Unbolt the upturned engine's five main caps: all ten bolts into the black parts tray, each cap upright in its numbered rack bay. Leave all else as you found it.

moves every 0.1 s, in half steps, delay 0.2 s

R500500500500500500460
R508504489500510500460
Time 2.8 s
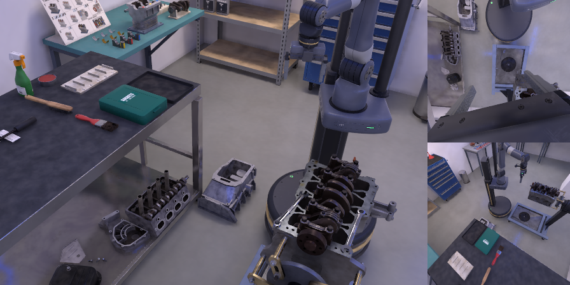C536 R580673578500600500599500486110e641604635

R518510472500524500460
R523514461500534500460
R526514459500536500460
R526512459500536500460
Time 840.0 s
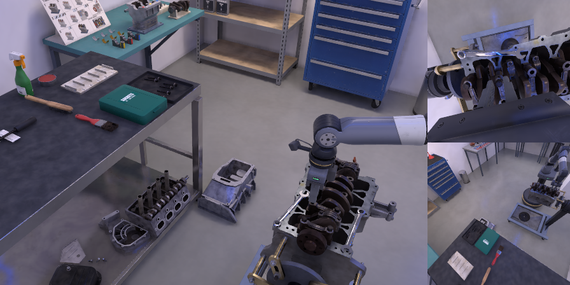C536 R575711468500600500538500592022e656632454

R502498500500566500500
R502498500500596500500
R504498501500606500500
R504498503500608500500
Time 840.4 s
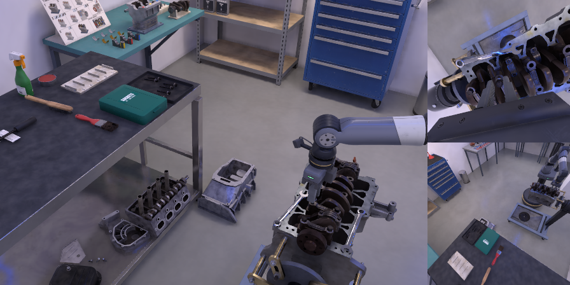C536 R574711468501600500573500568022e655632454

R504498503502610500500
R502498500502608500500
R502498498500606500500
R504498501500606502500
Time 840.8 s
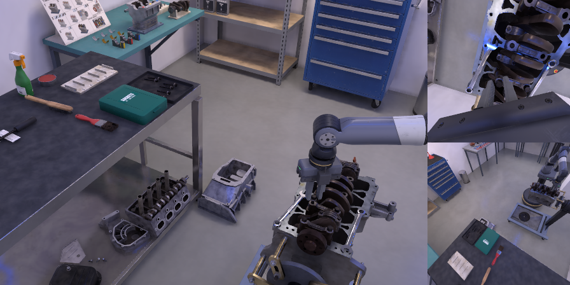C536 R575711468501600500600499494022e656632454

R504498501500610500500
R502498500500608500500
R502500500500606500500
R504498501500606500500
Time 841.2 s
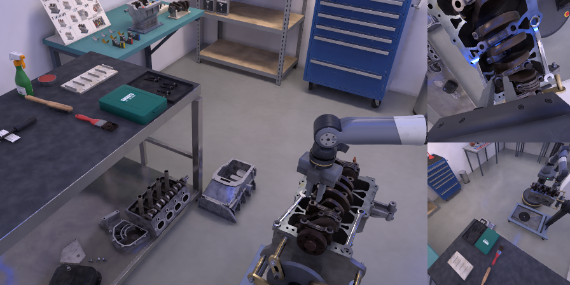C536 R575711468500600500557500418022e656632454

R504496501500608500500
R502498500500608500500
R502498500500606500500
R502498500500608500500
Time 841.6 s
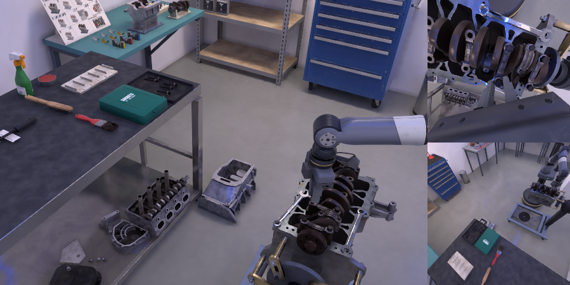C536 R575711468501600500491500400022e656632454

R502498502502608500500
R504498501502608500500
R504498501500608502500
R502496500500608502500
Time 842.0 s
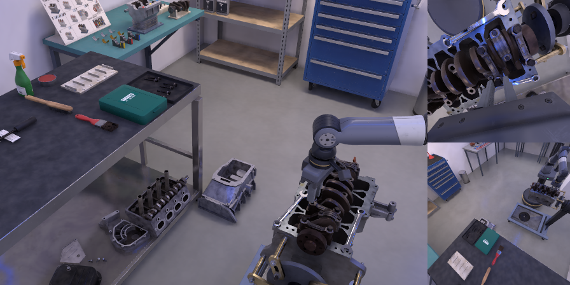C536 R575711468501600500422501437022e655632454

R502498500500606500500
R502498498500608500500
R504498501500610500500
R504498501500608500500
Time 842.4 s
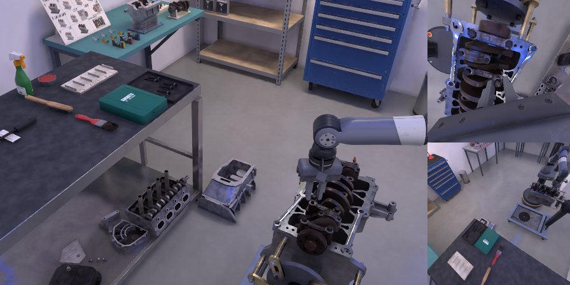C536 R574711468501600500401501513022e656632454

R504498503500608500500
R502498502502582502500
R502498500502542502500
hold
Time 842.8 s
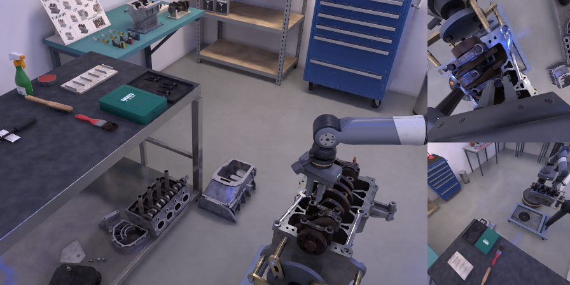C536 R575711468500600500435500576022e656632454

hold
R504498501500498500478
hold
hold
